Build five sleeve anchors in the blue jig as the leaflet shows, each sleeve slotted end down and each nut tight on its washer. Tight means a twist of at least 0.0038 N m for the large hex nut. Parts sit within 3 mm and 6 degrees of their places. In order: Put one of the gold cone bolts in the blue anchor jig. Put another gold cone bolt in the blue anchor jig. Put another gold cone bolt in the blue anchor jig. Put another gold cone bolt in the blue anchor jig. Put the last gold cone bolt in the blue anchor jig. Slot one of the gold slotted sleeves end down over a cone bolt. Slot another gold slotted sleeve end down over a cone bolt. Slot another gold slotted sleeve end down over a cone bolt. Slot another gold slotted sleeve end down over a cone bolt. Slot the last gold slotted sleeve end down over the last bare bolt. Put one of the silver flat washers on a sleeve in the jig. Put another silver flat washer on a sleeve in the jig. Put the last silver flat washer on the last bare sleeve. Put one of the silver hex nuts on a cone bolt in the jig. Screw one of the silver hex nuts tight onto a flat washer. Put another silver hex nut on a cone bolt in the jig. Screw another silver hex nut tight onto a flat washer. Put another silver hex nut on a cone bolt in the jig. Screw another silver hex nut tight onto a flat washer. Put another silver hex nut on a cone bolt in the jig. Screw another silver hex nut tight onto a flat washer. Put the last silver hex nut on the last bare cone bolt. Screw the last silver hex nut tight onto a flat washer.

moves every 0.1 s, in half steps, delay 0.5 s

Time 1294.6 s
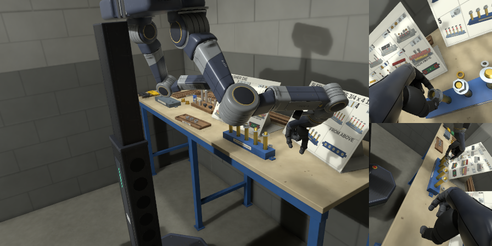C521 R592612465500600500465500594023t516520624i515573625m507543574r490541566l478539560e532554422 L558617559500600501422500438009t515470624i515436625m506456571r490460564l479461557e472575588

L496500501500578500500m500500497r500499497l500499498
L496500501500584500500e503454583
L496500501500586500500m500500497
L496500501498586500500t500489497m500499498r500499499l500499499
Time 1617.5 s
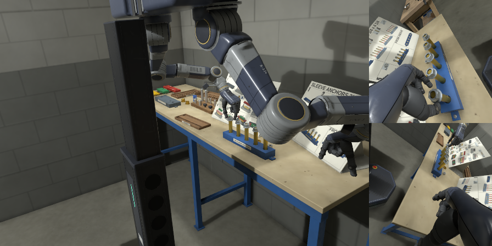C521 R610612433500600500465501594072t515488623i515606624m507543574r490541566l479539560e550555390 L551618573500600500434499575023t515480624i515427625m506457574r490460566l479461560e461553590

Lt500495500i500505500
Lt500499500i500502500
Lt500495498i501506498m500500499r500500499l500500499
Lt500491497i501510497m500500497r500500497l501500497
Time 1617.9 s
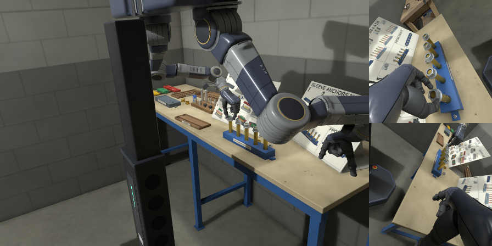C521 R610612433500600500465501594072t515488623i515606624m507543574r490541566l479539560e550555390 L551618573500600500434499575014t515474624i515432625m506457574r490460566l479461560e461553590

Lt500490497
Lt500489497i501510497m500500497r500500497l501499497
Lm500500497r500500497l501500497
Lt501490498m500500497l500500498
Lm500500497r500500497l500500498
hold
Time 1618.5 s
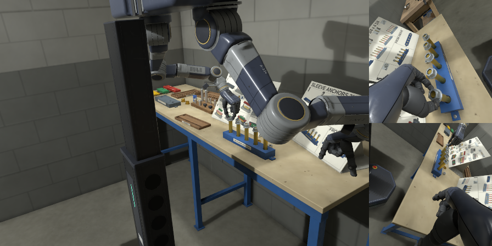C521 R610612433500600500465501594072t515488623i515606624m507543574r490541566l479539560e550555390 L551618573500600500434499575010t515472624i515437625m506457573r490460565l479461559e461553590

L498500499m500500497r500499497l500499498
hold
L495500497m500500497r500499498l500499498
hold
